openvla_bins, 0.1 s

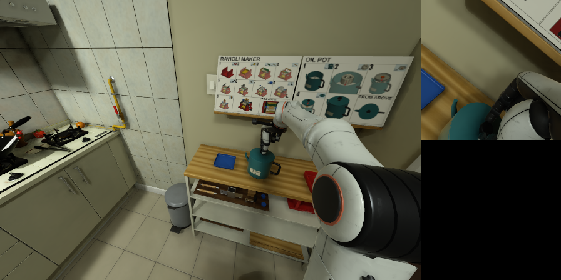R 293 51 776, -2 87 50, 19 -48 86, 9, tips 21 44 177, 22 85 178, 9 64 89, -15 61 79, -31 59 72. Camera 1419, 0 -85 -53

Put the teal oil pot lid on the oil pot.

128 130 129 128 128 128 0 128 126 129 128 129 128 128 128 128 128 128 128 128 128 128
